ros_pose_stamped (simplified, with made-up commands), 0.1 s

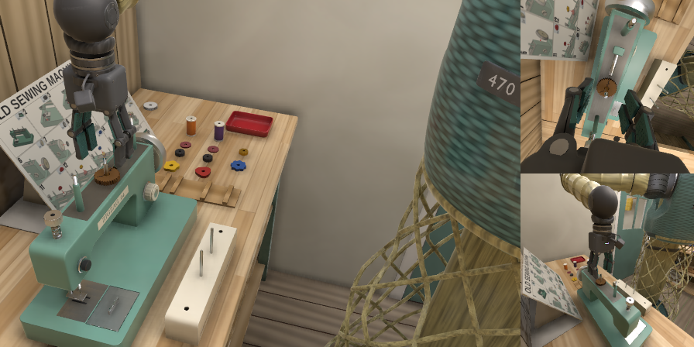R 540 -427 255, 0 0 -100, -77 64 0, 57. Base. Camera 634 266 694, -41 -70 -58, -89 45 9
pose: {position: {x: 0.5397, y: -0.4274, z: 0.2553}, orientation: {x: -0.425, y: 0.905, z: -0.001, w: 0.001}}
gripper: {position: 0.0567}
base: {forward: 0.0000, left: 0.0000, turn_left: 0.000}

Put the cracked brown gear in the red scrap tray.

pose: {position: {x: 0.5399, y: -0.4282, z: 0.2388}, orientation: {x: -0.425, y: 0.905, z: -0.001, w: 0.002}}
